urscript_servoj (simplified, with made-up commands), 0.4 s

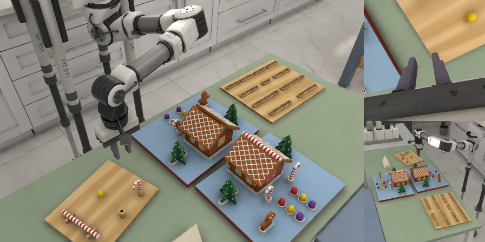R joints -26 106 91 107 74 85 -78, 661 -226 93, -1 2 -100, -4 -100 -1, 27. Torso joints 562. Base. Camera 1234 -487 781, -56 47 -68, 65 76 0
servoj([-0.4492, 1.8528, 1.5902, 1.8596, 1.2990, 1.4898, -1.3551])
rq_move(192)
set_torso([0.562])
set_base([0.000, 0.000, 0.0000])

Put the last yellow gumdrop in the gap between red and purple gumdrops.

servoj([-0.1729, 1.8168, 1.6665, 1.5764, 1.3247, 1.4849, -1.3964])
